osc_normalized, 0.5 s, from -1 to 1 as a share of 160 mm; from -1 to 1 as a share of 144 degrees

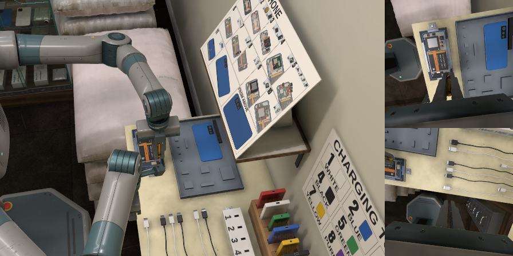R 472 -286 112, 0 0 -100, 0 -100 0, 8. L 588 -59 61, 0 0 -100, 100 -2 0, 10. Base. Camera 474 -846 1219, 17 59 -79, 98 -21 5

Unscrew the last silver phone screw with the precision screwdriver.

[0.000, 0.000, 0.000, 0.000, 0.000, 0.000, 0.86, 0.004, -0.005, 0.025, 0.001, 0.000, -0.190, 1.00, 0.000, 0.000, 0.000]
